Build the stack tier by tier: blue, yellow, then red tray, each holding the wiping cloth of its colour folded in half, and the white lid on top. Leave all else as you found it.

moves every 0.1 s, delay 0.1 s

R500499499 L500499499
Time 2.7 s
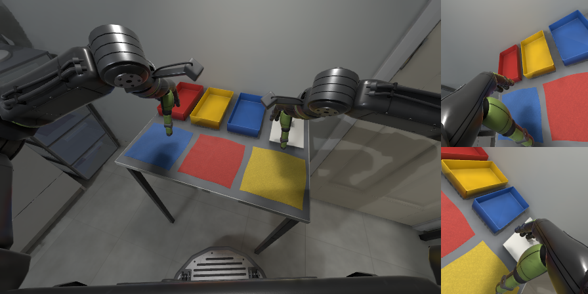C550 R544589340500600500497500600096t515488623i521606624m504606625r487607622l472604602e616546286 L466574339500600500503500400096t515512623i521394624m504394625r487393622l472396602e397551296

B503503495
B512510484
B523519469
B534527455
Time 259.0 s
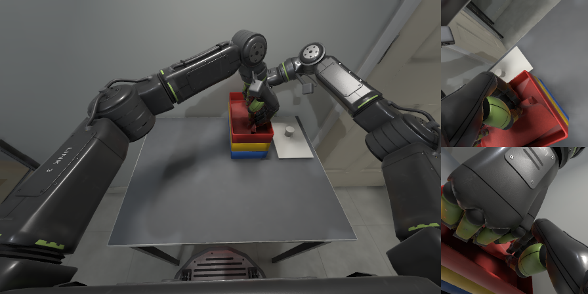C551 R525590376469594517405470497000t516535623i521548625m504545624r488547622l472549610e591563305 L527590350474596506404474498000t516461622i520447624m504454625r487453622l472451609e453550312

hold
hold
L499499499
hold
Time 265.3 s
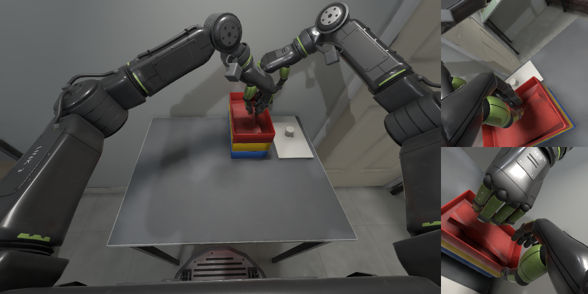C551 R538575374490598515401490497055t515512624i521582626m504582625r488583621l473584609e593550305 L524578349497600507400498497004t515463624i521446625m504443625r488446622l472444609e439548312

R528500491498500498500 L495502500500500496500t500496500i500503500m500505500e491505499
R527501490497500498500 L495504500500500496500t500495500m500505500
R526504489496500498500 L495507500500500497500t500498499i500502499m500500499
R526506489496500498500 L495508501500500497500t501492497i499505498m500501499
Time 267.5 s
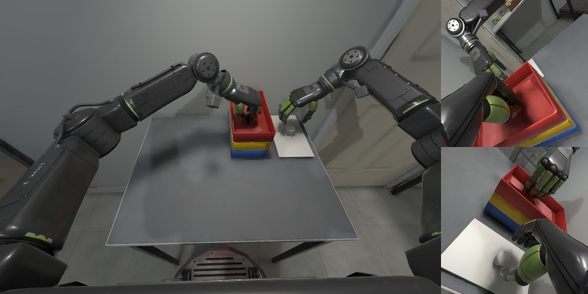C550 R566600363499600500400499497055t515512624i521582626m504582625r488583621l473584609e606558295 L522591352516598508401516497000t514456623i522449626m504450625r488449622l472447609e430563310

L503501497
L504501497500500498500i498512495r500504500l500504500
L504500497
L504499498
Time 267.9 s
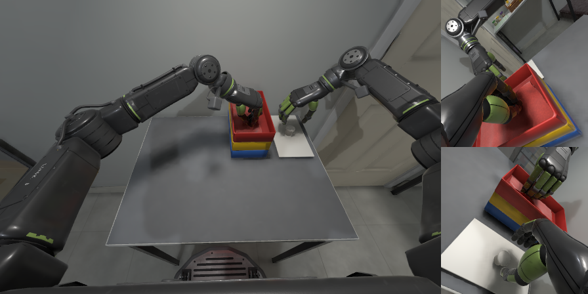C551 R566600363499600500400499497055t515512624i521582626m504582625r488583621l473584609e606558295 L523592352516598507401517497000t514456623i522449626m504450625r488449622l472447609e430564310

L504499498500500499500
L505499499500499498500
L505499499
L505499500500500499500
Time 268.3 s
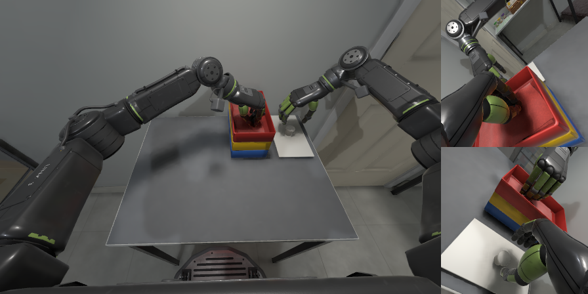C550 R566600363499600500400499497055t515512624i521582626m504582625r488583621l473584609e606558295 L526592352519598507402519497000t514456623i520449626m504450625r488453622l472451609e432565310

L505499500
L504499500500500499500
L503498500
L501498499501500499500
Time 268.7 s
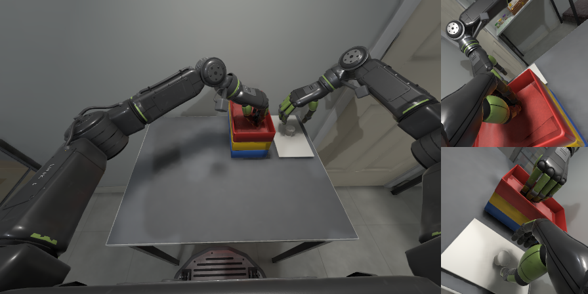C551 R566600363499600500400499497055t515512624i521582626m504582625r488583621l473584609e606558295 L528592352520598507402520497000t514456623i520449626m504450625r488453622l472451609e434565310

hold
L499499499
hold
hold
hold
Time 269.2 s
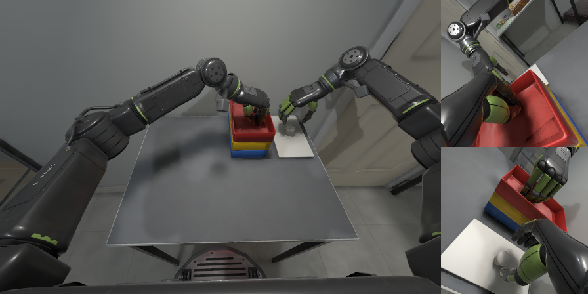C551 R566600363499600500400499497055t515512624i521582626m504582625r488583621l473584609e606558295 L529592352521598508402521497000t514456623i520449626m504450625r488453622l472451609e434565310

L497500499
L496500499
L495500499
L494499498
L494499498
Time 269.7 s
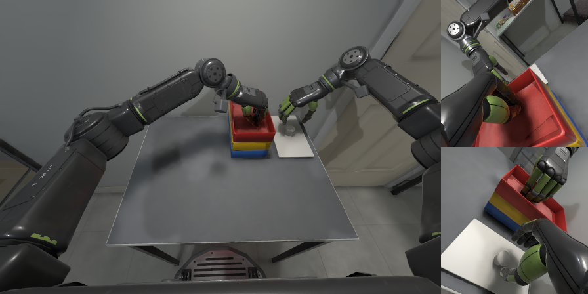C550 R566600363499600500400499497055t515512624i521582626m504582625r488583621l473584609e606558295 L528592352521598508402521497000t514456623i520449626m504450625r488453622l472451609e433565310

L495499499e497497500
L495499499
L495498499
hold
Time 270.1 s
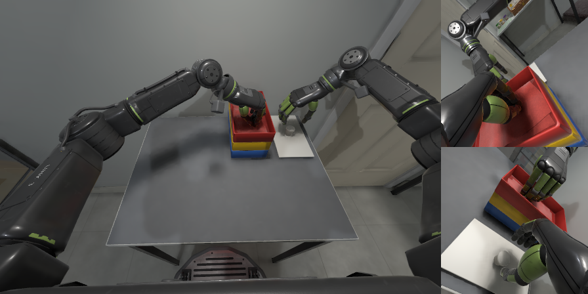C550 R566600363499600500400499497055t515512624i521582626m504582625r488583621l473584609e606558295 L526593352521598508402521497000t514456623i520449626m504450625r488453622l472451609e431565310

hold
L499499499
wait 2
R499500499 L497499499
R499502499 L496498499499500500500
R499505499500500499500 L495498499
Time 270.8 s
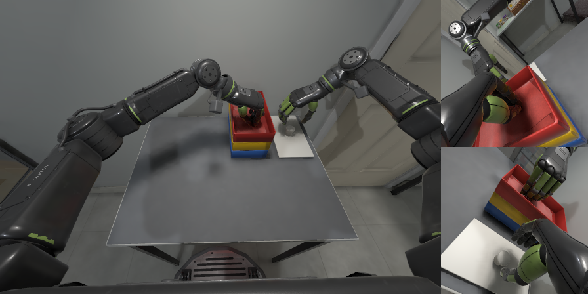C550 R566600363499600500400499497055t515512624i521582626m504582625r488583621l473584609e606558295 L525593352521598508402521497000t514456623i520449626m504450625r488453622l472451609e430565309

R499507499 L496497499
R499508499 L497495499
R499507499 L498492499
R499507500 L499490499500500502500
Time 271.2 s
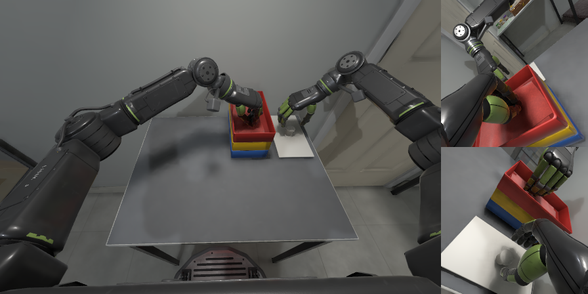C551 R566604363500600500400500497055t515512624i521582626m504582625r488583621l473584609e606559295 L524592352521598507402521497000t514456623i520449626m504450625r488453622l472451609e429565309

R500508500 L499487498500500503500
R500509499 L497482498500500505500
R499508499 L493478498500500507500i500510496r500496500l500496500
R499507499 L487477498500501507500
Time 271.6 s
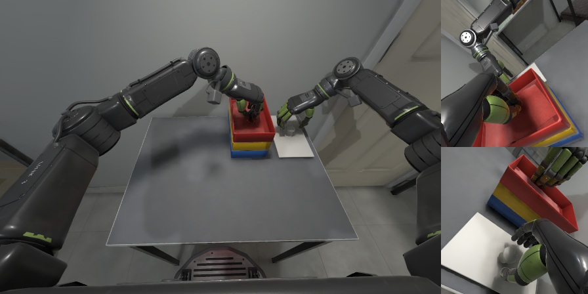C551 R566608364500600500400500497055t515512624i521582626m504582625r488583621l473584609e606561295 L523587352516598507401516496000t514456623i520449626m504450625r488453622l472451609e431560310

R499507499 L481479499500500507500
R499507499 L476483499500500506500l500499500
R499506499 L475488498500500505500
R499504499 L475492498500500504500e486492497
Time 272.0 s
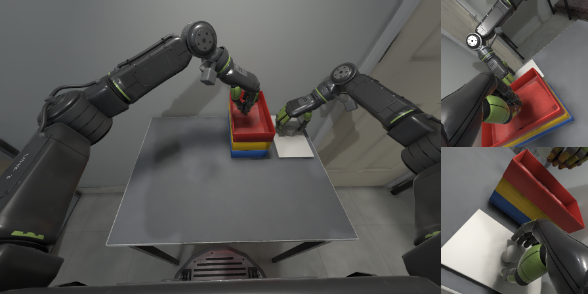C550 R566611364500600500400500497055t515512624i521582626m504582625r488583621l473584609e605563295 L516578352506600507400506497000t514455623i521449626m504450625r488449622l472447609e429553310

R499502499 L475495498e483494496
L474496498
L473498497500500501500
R499499499 L473498497
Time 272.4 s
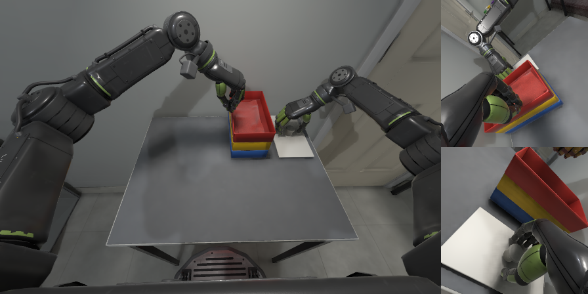C550 R566613364500600500400500497055t515512624i521582626m504582625r488583621l473584609e605563295 L505576351502600507400503497000t514455623i521449626m504450625r488449622l472447609e421551309

L473498498500500501500
L472497498
L474498499499500501500
L480498499
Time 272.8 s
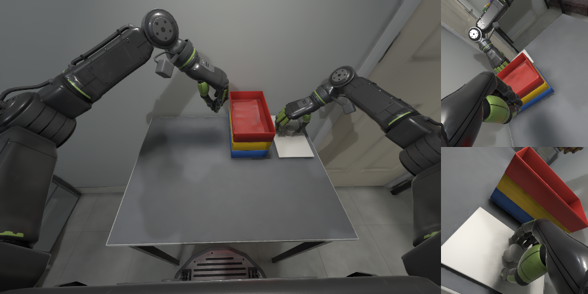C550 R566613364500600500400500497055t515512624i521582626m504582625r488583621l473584609e605564295 L493575350501600507400501497000t514455623i521449626m504450625r488449622l472447609e413552306

L487498499500500501500
L494499498
hold
hold
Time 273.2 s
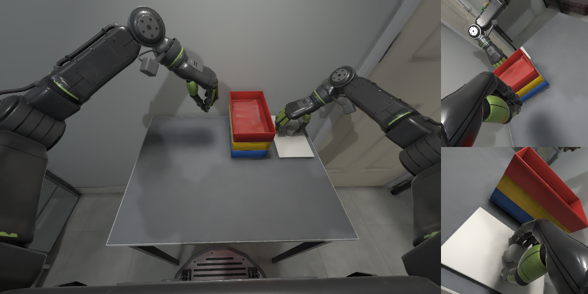C550 R566613364500600500400500497055t515512624i521582626m504582625r488583621l473584609e605564295 L488575350500600507400500497000t514455623i521449626m504450625r488449622l472447609e410552304

Rt500504500i500498500m500498500r500498500l500497500
Rt500513500i500488500m500488500r500488500l500487500
Rt500513500l500487500
Rt500511500i500488500m500488500r500488500l500488500
Rt500510500i500487500m500488500r500488500l500488500
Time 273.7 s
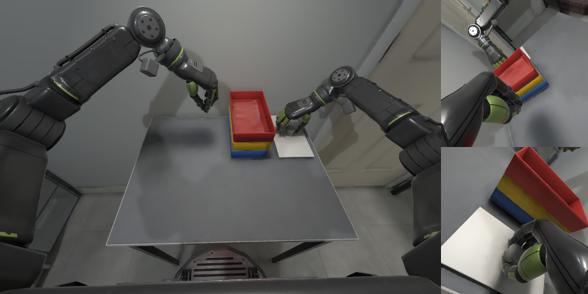C550 R566613364500600500400500497037t515521624i521573626m504573625r488574622l473574609e605564295 L487575350500600507400500497000t514455623i521449626m504450625r488449622l472447609e410552304

Rt500509500i500488500m500488500r500488500l500490500
Rt500509500i500493500m500495500r500495500l500495500
Rt500502499i500496499r500493500l500495500
Rt501514496i499491497m500497498
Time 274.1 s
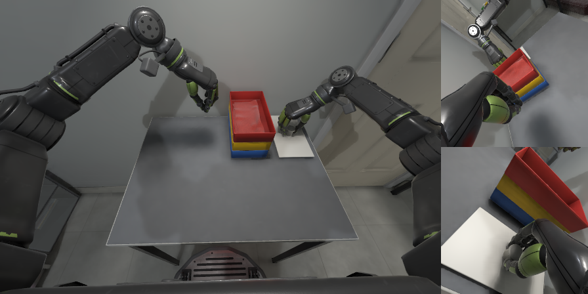C550 R566613364500600500400500497020t515528625i522563627m504563626r488561622l473562609e605564295 L488575350500600507400500497000t514455623i521449626m504450625r488449622l472447609e410552304

Rt502525490i499485494m500493496
Rt503531487i499482493m501491496
hold
Rt503529488i498480493m501490496r500499500l500498500
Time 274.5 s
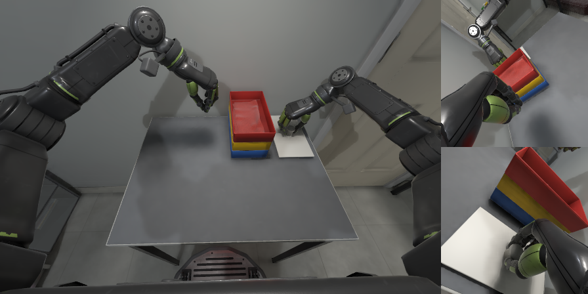C550 R566613364500600500400500497017t515530624i522563626m504563625r488556622l472559609e605564295 L488575350500600507400500497000t514455623i521449626m504450625r488449622l472447609e410552304

R499498499500500499500
Rm500489496l500499500
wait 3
Rt503527489m501490496
R499499499
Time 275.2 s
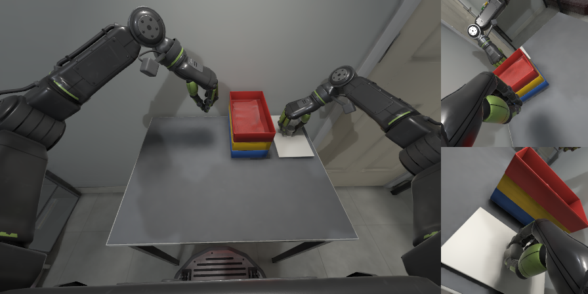C550 R566613364500600500400500497017t515531624i521563626m504563626r488555622l472557609e605563296 L487575350500600507400500497000t514455623i521449626m504450625r488449622l472447609e410552304

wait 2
R499495499t503526490i499481493
R499491499
R499485498
R499480497
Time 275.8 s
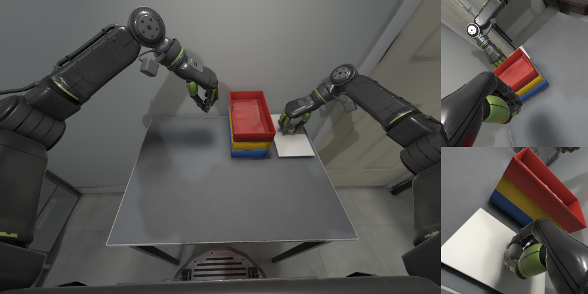C551 R566611364500600500400500497017t515531624i521563626m504563626r488555622l472557609e605563295 L488575350500600507400500497000t514455623i521449626m504450625r488449622l472447609e410552304

R499477498
R499476499
R498476498e500488502
R498476498e500487501
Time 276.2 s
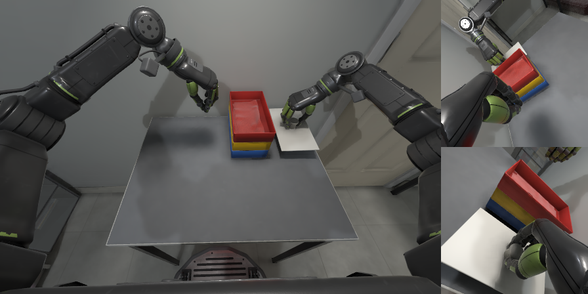C550 R566602363500600500400500497017t515531624i521563626m504563626r488555622l472557609e606560295 L488575350500600507400500497000t514455623i521449626m504450625r488449622l472447609e410552304

R498476499
R497476500
R497477499
R497476499
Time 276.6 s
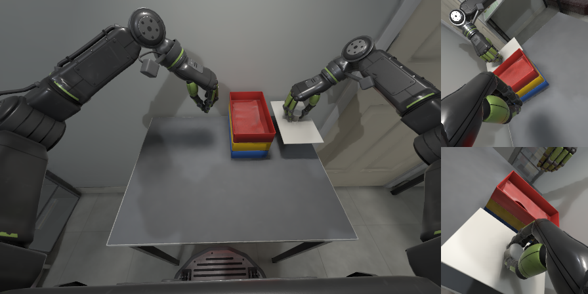C551 R566593363500600500400500497017t515531624i521563626m504563626r488555622l472557609e606555296 L488576350500600507400500497000t514455623i521449626m504450625r488449622l472447609e409552304

R497477499
R497478499
R494477499
R489477499
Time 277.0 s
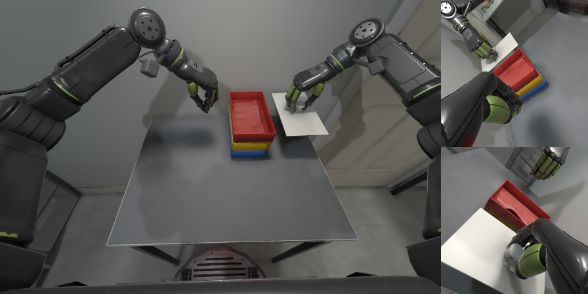C551 R565584363500600500400500497017t515531624i521563626m504563626r488555622l472557609e605552297 L488576350500600507400500497000t514455623i521449626m504450625r488449622l472447609e409552304

R486481499t502526490
R484485498
R482490498
R481494498e494497504
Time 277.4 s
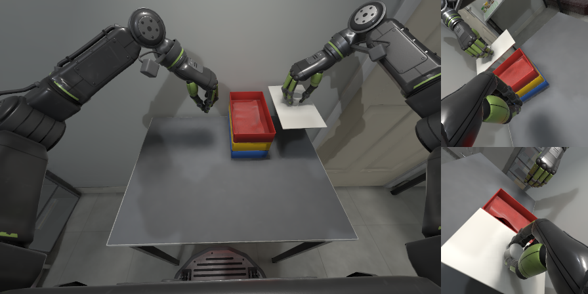C551 R559577363501600500400501497017t515531624i521563626m504563626r488555622l472557609e603549299 L488576350500600507400500497000t514455623i521449626m504450625r488449622l472447609e410552304

R479497498e494497504
R477497498e493497505
R476497499
R475499500
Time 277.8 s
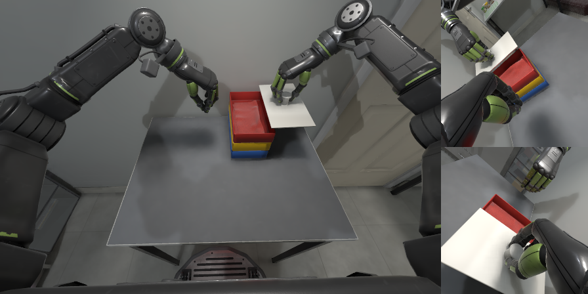C551 R550577363501600500400501497017t515531624i521563626m504563626r488555622l472557609e600548301 L488576350500600507400500497000t514455623i521449626m504450625r488449622l472447609e410553304

R476500500
R477498499
R477498498
R476498498
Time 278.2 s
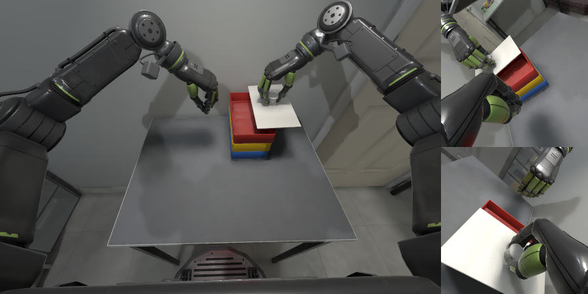C551 R540577363501600500400501497017t515531624i521563626m504563626r488555622l472557609e596548303 L488577350500600507400500497000t514455623i521449626m504450625r488449622l472447609e409553304

R477499498
R478501498
R479502499
R481502499
